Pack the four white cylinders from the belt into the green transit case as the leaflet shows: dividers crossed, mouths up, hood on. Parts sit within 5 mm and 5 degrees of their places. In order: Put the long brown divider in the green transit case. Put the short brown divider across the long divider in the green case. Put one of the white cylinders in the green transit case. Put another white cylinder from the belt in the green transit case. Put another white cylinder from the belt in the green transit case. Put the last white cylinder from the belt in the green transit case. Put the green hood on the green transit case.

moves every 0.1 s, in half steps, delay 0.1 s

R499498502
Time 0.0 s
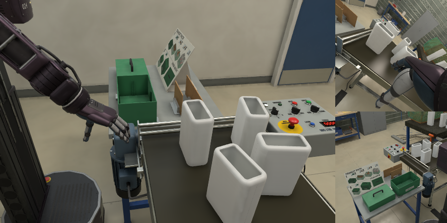C532 R466595379502600500599498513081t513490603i518589604m503590605r489590602l476588586e401503372

hold
R500500500501502498500
R500500500501506496500
R501500498502510494500
R499502497502514494500
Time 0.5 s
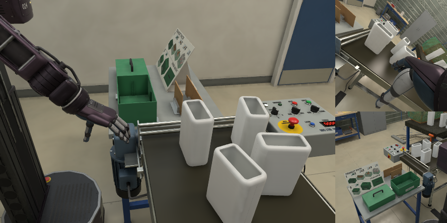C532 R467595379504600501599496511081t513490603i518589604m503590605r489590602l476588586e401503371

R501504498502516492500
R501508503505520491500
R502512507507522490500e470536488
R506516514509522490500e472546489
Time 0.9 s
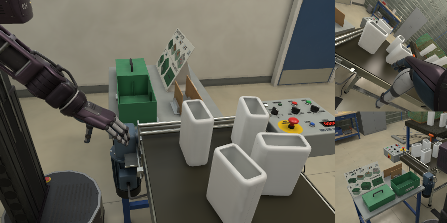C532 R467596378509600502600491500081t513490603i518589604m503590605r489590602l476588586e397506370

R509518526509522492500e480552491
R511522539510522495500
R517526554511520497500
R521526565513518500500
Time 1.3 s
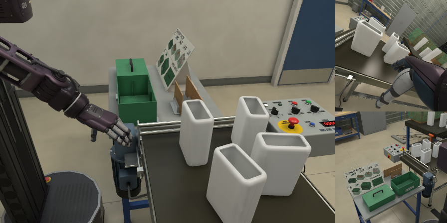C532 R468600383515599508597486482081t513490603i518589604m503590605r489590602l476588586e393516368

R527522580512514502500e520560510
R530516591510508503500e533550515
R534508605510502503500e544546520
R534500610507498504500e551540525
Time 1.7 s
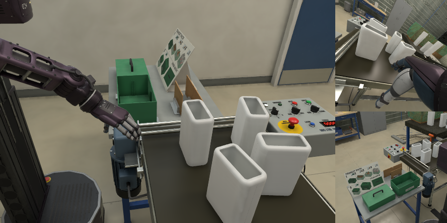C532 R474605399515598514596490473081t513490603i518589604m503590605r489590602l476588586e397527370

R531492608502496507500e556530528
R531484606499492508500e562520530
R525476600496488507500e561510532
R522472591494486506500e561498532
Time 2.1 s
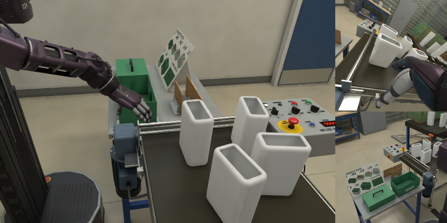C532 R480603420509598516597495477081t513490603i518589604m503590605r489590602l476588586e408534375

R517468579490486505500e559486531
R514466567488486505500e554482530
R510466556486486504500e546480527
R507468544486488504500e539476523
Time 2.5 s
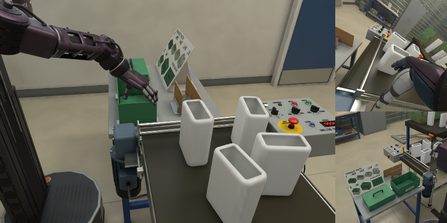C532 R483598433505599511599497485081t513490603i518589604m503590605r489590602l476588586e420532382

R504470535487490502500e533476521
R502474526489492501500e526476517
R500482519491494501500
R501488511494496500500
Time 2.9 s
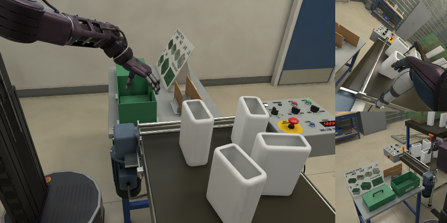C532 R485592441503600502600497493081t513490603i518589604m503590605r489590602l476588586e427528386

R500494506
R499496504
hold
hold
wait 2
